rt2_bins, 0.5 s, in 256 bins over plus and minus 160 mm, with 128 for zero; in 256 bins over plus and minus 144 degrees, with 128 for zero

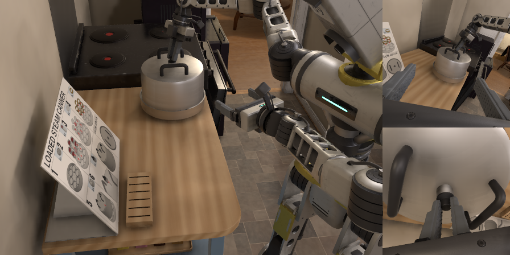R 125 -711 207, 34 6 -94, -18 98 0, 15. L 240 -200 327, -5 -99 -13, -100 5 4, 94. Base. Camera 840 490 891, -45 -67 -59, -83 55 1

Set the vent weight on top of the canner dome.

0 127 128 130 128 128 128 172 128 128 128 128 128 128 38 128 128 128
